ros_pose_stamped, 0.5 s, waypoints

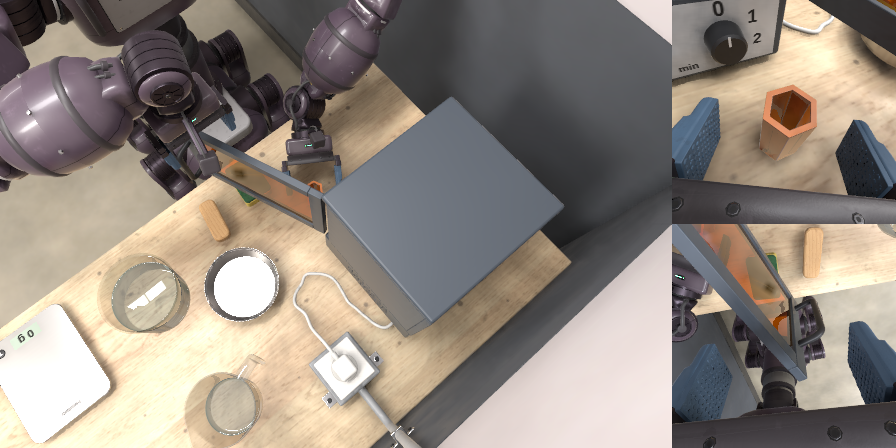R 548 -120 326, 0 0 -100, 0 -100 0, 94. L 630 27 44, 76 -49 -43, -54 -84 -1, 94. Camera 957 -176 997, -23 19 -95, 64 77 0
right_pose: {position: {x: 0.5484, y: -0.1202, z: 0.3262}, orientation: {x: 1.000, y: 0.000, z: 0.000, w: 0.000}}
right_gripper: {position: 0.0940}
left_pose: {position: {x: 0.6303, y: 0.0268, z: 0.0437}, orientation: {x: 0.811, y: -0.241, z: 0.513, w: 0.148}}
left_gripper: {position: 0.0940}

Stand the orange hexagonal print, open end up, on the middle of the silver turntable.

right_pose: {position: {x: 0.5483, y: -0.1204, z: 0.3260}, orientation: {x: 1.000, y: -0.001, z: 0.000, w: 0.000}}
left_pose: {position: {x: 0.6470, y: 0.0155, z: 0.0297}, orientation: {x: 0.811, y: -0.239, z: 0.514, w: 0.147}}
